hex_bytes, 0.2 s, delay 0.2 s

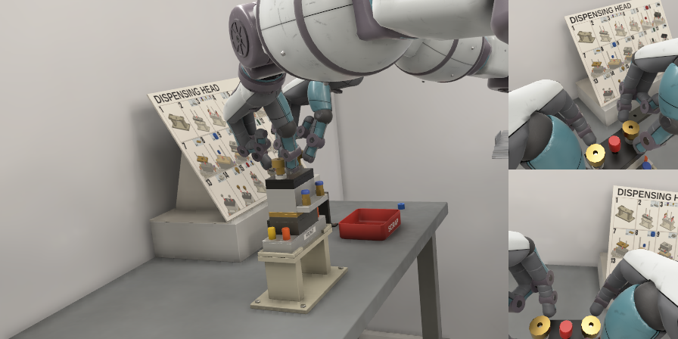R 53 171 1053, -29 91 -29, -69 0 72, 19, tips 21 30 153, 23 86 155, 9 54 92. L 17 171 985, 28 92 28, 70 0 -71, 19, tips 21 -31 153, 23 -86 155, 9 -54 90. Camera 404, -2 18 98, 99 11 0

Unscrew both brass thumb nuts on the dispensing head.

7F88017F3703811A36E8C7F97CB8037F882B8028008008008037F57F871B801A3BEEA7F88158007F77F87F5800800800
